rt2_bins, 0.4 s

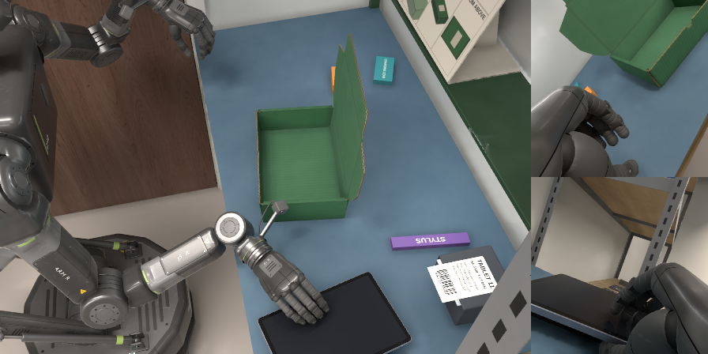R 563 -418 29, 53 -52 -67, 15 -72 68, 29, tips 15 23 124, 21 67 126, 4 68 125, -12 70 122, -27 69 109. L 421 250 153, 12 -7 -99, -84 52 -14, 24, tips 15 -27 124, 21 -66 125, 3 -66 125, -12 -67 121, -27 -69 109. Base. Camera 411 -875 1036, 9 62 -78, 98 -20 -4

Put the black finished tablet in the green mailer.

0 128 130 133 128 128 128 188 128 128 128 128 122 128 128 130 128 128 130 128 128 123 128 128 128 128 128 128 128 191 128 128 128 128 128 128 128 128 128 128 128 128 128 128 128 128 128 128
